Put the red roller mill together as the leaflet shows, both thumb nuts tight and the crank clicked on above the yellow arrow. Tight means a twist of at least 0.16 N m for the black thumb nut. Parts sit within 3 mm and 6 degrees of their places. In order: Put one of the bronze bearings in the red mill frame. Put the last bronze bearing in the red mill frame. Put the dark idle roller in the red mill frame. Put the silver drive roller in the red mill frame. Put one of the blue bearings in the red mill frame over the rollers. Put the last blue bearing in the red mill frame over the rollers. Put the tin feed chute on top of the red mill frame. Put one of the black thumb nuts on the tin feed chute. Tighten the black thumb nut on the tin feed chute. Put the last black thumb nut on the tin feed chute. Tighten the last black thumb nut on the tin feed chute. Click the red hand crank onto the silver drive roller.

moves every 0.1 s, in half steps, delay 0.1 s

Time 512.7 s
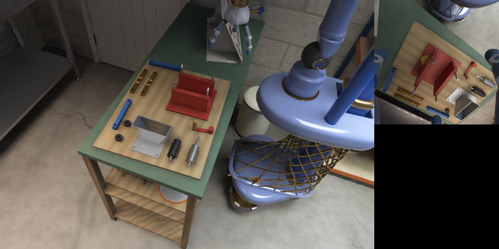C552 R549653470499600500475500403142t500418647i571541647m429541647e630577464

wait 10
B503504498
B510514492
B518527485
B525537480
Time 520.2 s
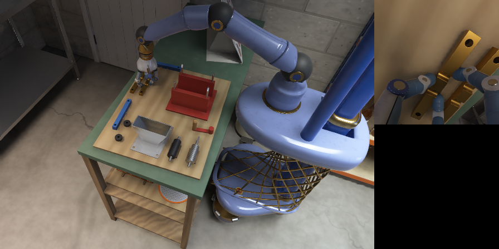C552 R467727487500600500405500530033t500490647i526518647m474518647e534626463

R500442502500512500500
R504412501500528500500
R512392497500542500500
R523382493498556500500
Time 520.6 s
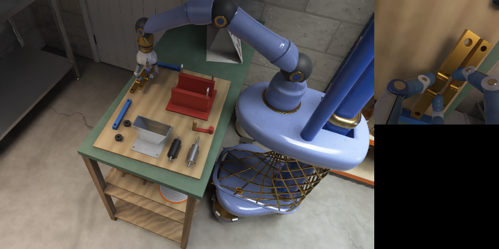C552 R467715488500600500408500540033t500489648i526517647m474517647e537620462

R533380491498566500500
R553388489498574498500
R574404482498578498500
R598428479498580498500e581420456
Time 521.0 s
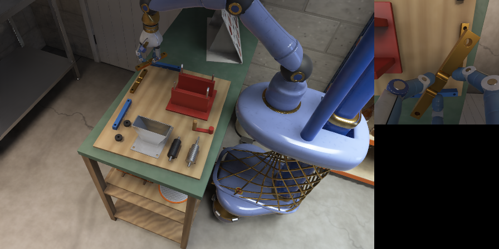C552 R475690486499600499437500577033t500489648i526517646m474517646e547605456

R611452476495578497500
R619476472495576497500
R621492474497570497500
R619500474497560497500
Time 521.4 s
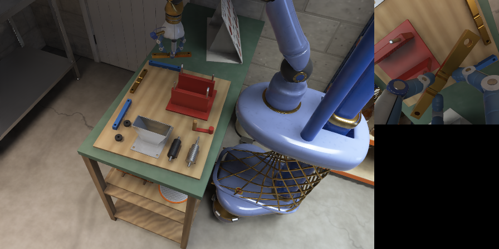C552 R497680480498600498490502599033t500489648i526517646m474517646e567588448

R608504479497548497500
R581510485499532496500
R551516489499516496500
R523518495499506496500
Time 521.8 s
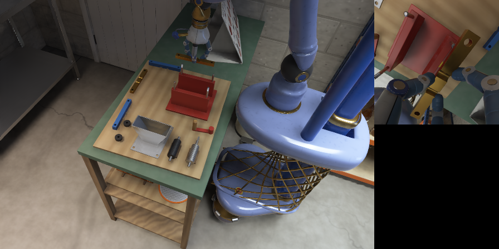C552 R520681476498600497526504597032t500489648i526517646m474517646e586580447

R508516498
R502512498
R500510498
hold
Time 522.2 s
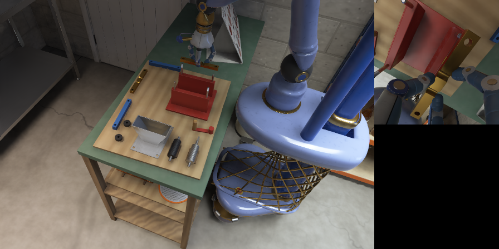C552 R523685475499600496529504596032t500489648i526517646m474517646e586580447

hold
hold
hold
R500500500498500500500
R498502502496500501500
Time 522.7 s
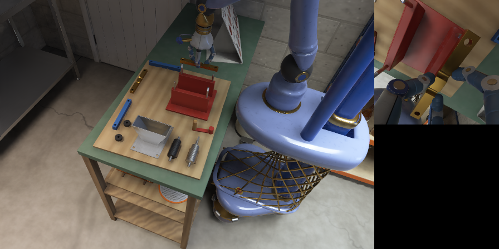C552 R522685475499600496529504596032t500489648i526517646m474517646e585580447

R498504502496500501500
R498504500496502501500
R498506500
R500508500
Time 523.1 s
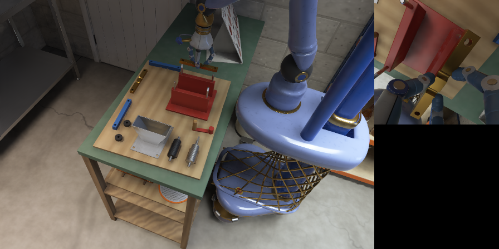C552 R522687475499600494529507595032t500489648i526517646m474517646e584581447

R500510500
R500508500
R500508502
R500508502
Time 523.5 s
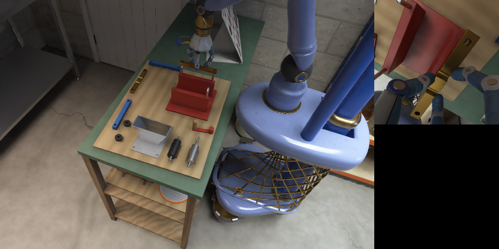C552 R522689475499600493529507595032t500489648i526517646m474517646e582581447

R500508500
R500508500
R500510500
R500510500
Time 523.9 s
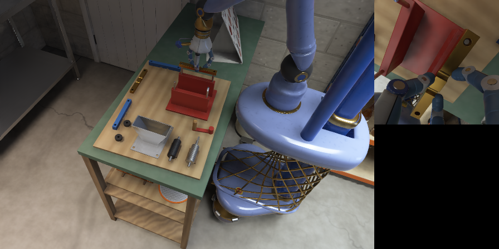C552 R522691475499600493529507595032t500489648i526517646m474517646e581582447

R500508500
R502508500
R502508500
R500508500
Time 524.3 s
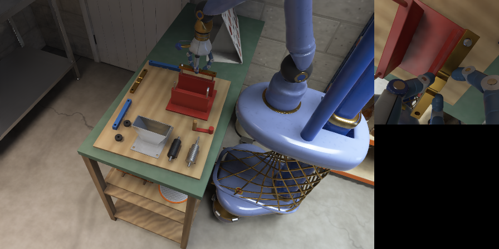C552 R522693475499600493529507595032t500489648i526517646m474517646e579582447

R500508500
R502510500
R502510500
R500508500
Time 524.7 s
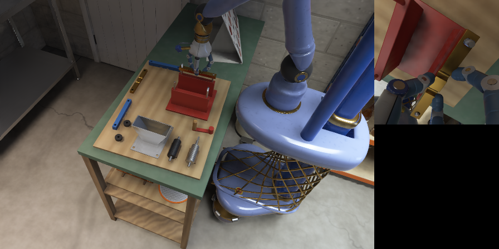C552 R522696475499600493529507595032t500489648i526517646m474517646e578583447

R500508500
R500508500
R500508500
R500508502
